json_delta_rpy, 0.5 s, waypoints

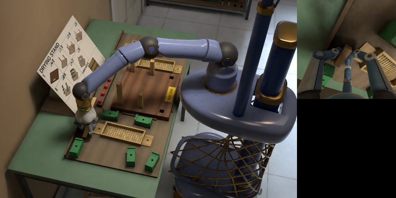R 553 388 29, 0 0 -100, -98 -19 0, 14, tips 0 -21 146, 7 10 142, -8 10 142. Base. Camera -87 1312 1420, 24 -63 -74, -93 -36 0

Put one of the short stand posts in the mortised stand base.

{"arm": {"position": {"x": -13.7, "y": -9.8, "z": 37.2}, "rotation": {"roll": -4.4, "pitch": -1.0, "yaw": 0.0}, "grip": 0.00, "thumb": {"thumb_x": 0.0, "thumb_y": 15.9, "thumb_z": -7.9}, "index": {"index_x": -7.7, "index_y": -10.0, "index_z": -6.8}, "middle": {"middle_x": 7.5, "middle_y": -10.0, "middle_z": -5.8}}, "base": {"forward": 0.0, "left": -0.1, "turn_left": 0.0}}
